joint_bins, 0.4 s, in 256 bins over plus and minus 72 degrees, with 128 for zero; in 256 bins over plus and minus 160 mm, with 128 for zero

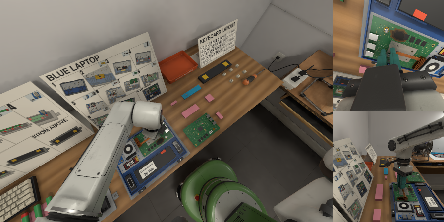R joints -83 83 121 118 -68 -67 107, 608 140 43, 0 0 -100, -51 86 0, 12. Torso joints 492. Base. Head -35 68. Camera 489 163 568, 31 -22 -93, -57 -82 0

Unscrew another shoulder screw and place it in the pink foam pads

127 126 127 127 129 126 153 33 128 128 128 128 128 128
